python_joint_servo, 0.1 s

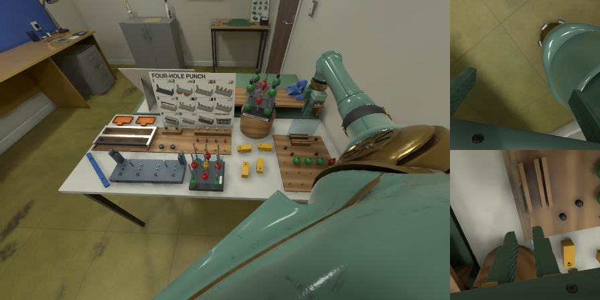R joints 25 63 11 54 93 -123 -44, 342 -712 968, 0 0 -100, -76 65 0, 19. L joints -47 53 -14 126 39 -71 62, 97 335 749, 0 0 -100, 0 -100 0, 110. Torso joints 387. Base. Head -38 51. Camera 109 -47 1418, 49 -39 -78, -62 -79 0
right.servo_j([0.444, 1.103, 0.184, 0.944, 1.618, -2.147, -0.763])
right.gripper.move(0.019)
left.servo_j([-0.820, 0.924, -0.241, 2.193, 0.684, -1.232, 1.077])
left.gripper.move(0.110)
torso.move(0.387)
base.move(0.000, 0.000, 0.000)
head.move(-0.666, 0.892)

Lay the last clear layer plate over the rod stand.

right.servo_j([0.435, 1.092, 0.184, 0.939, 1.599, -2.122, -0.778])
left.servo_j([-0.820, 0.924, -0.241, 2.193, 0.684, -1.233, 1.077])
head.move(-0.664, 0.892)
